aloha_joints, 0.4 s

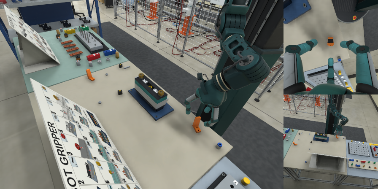R joints -74 6 88 -39 -99 -83, 234 305 86, 0 0 -100, -89 45 0, 69, tips 0 -50 153, 33 19 153, -34 20 153. Torso joints 842. Base. Camera 539 657 551, -13 -72 -68, -99 14 4
[-1.296, 0.097, 1.532, -0.689, -1.727, -1.452, 0.47, 0.000, -0.050, 0.153, 0.033, 0.019, 0.153, -0.034, 0.020, 0.153, 0.842, 0.000, 0.000, 0.000]

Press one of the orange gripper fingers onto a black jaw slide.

[-1.293, 0.096, 1.526, -0.683, -1.713, -1.448, 0.28, 0.000, -0.030, 0.153, 0.023, 0.014, 0.153, -0.023, 0.013, 0.153, 0.842, 0.000, 0.000, 0.000]
